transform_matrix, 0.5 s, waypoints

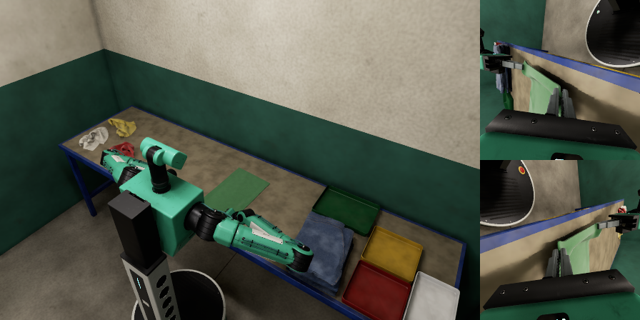R 326 -113 57, 0 75 -67, 0 67 75, 4. L 325 110 59, -1 -75 -67, 0 67 -75, 6. Base. Camera -617 -878 1470, 64 44 -63, 57 -82 0
right matrix: -1.000 0.000 0.003 0.326 0.002 0.665 0.747 -0.113 -0.002 0.747 -0.665 0.057; gripper: 0.004
left matrix: -1.000 -0.002 -0.006 0.325 0.003 0.666 -0.746 0.110 0.006 -0.746 -0.666 0.059; gripper: 0.006
base: 0.000 0.000 0.000

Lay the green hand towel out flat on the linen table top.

right matrix: -1.000 -0.001 0.006 0.326 0.004 0.669 0.743 -0.114 -0.004 0.743 -0.669 0.058; gripper: 0.000
left matrix: -1.000 -0.001 -0.004 0.325 0.003 0.669 -0.744 0.111 0.003 -0.744 -0.669 0.059; gripper: 0.007
base: -0.001 0.000 0.000
